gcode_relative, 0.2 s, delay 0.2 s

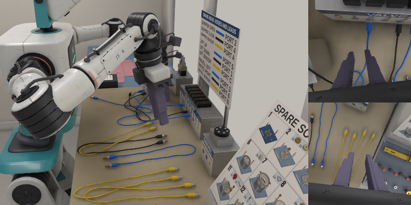R 404 -348 1102, 19 5 -98, 25 -97 0, 27. L 525 179 913, 16 3 -99, 21 -98 0, 25. Base. Camera 270 -1067 1497, 14 89 -43, 99 -15 1

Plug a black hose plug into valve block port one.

T2 G91 G1 X-37.0 Y12.9 Z-0.4 A0.0 B-0.1 C7.9 S27.4
